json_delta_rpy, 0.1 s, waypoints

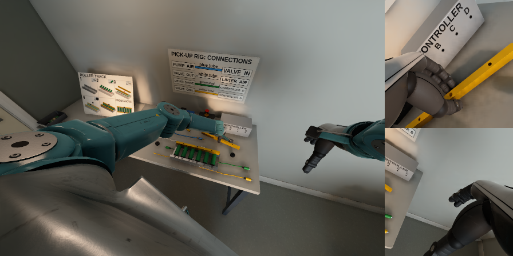R 459 -114 347, 0 0 -100, 100 0 0, 96, tips 15 -12 123, 21 106 124, 4 106 125. L 618 190 20, 0 0 -100, -99 -12 0, 24, tips 14 -27 124, 21 -66 125, 4 -66 126. Base. Head 35 47. Camera 102 46 667, 56 39 -73, 57 -82 0

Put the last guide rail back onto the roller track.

{"right": {"position": {"x": -0.5, "y": -0.7, "z": 0.2}}, "left": {"position": {"x": 1.1, "y": 0.0, "z": 0.3}, "grip": 0.10, "thumb": {"thumb_x": 0.6, "thumb_y": -7.1, "thumb_z": 0.0}, "index": {"index_x": 0.0, "index_y": 7.6, "index_z": 0.1}, "middle": {"middle_x": 0.0, "middle_y": 8.9, "middle_z": 0.1}}, "base": {"forward": -0.2, "left": -0.2, "turn_left": 0.0}, "head": {"pan": -0.2, "tilt": 0.0}}
